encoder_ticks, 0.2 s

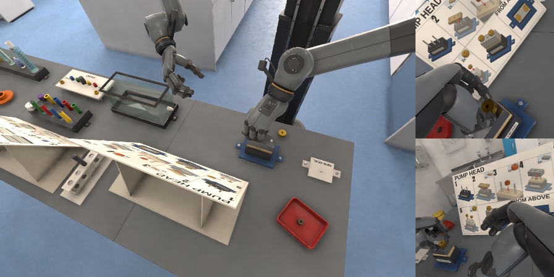R joints 34 67 -94 97 50 26 69, 435 -155 971, -17 82 -55, 98 19 -1, 62, tips 17 7 124, 27 86 124, 6 86 124, -13 40 66. L joints 18 37 -75 93 -12 -51 83, 446 75 889, 0 1 -100, -99 15 0, 9, tips 17 -28 123, 25 -64 125, 6 -44 70, -13 -41 61. Torso joints 910. Base. Camera 783 196 1420, -39 -37 -85, -58 81 -8
2430,2808,976,3154,2619,2340,2831,62,17,7,124,27,86,124,6,86,124,-13,40,66,2256,2474,1197,3109,1913,1466,2987,9,17,-28,123,25,-64,125,6,-44,70,-13,-41,61,910,0,0,2048

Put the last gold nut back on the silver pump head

2430,2807,975,3153,2618,2341,2831,62,17,8,124,27,86,124,6,86,124,-13,40,67,2317,2534,1144,3117,1978,1607,2872,0,19,-51,116,23,-41,116,6,-44,68,-13,-41,59,910,0,0,2048
